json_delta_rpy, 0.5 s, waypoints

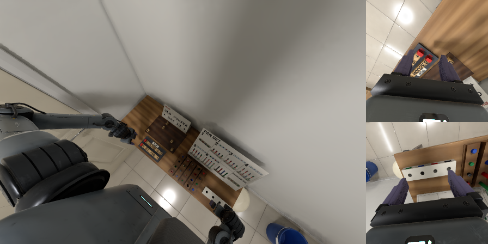R 159 -260 139, 0 0 -100, 0 100 0, 94. L 154 433 120, 0 0 -100, 88 47 0, 60. Base. Head 37 69. Camera 205 34 969, 29 22 -93, 60 -80 0

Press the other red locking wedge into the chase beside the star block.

{"done": true}
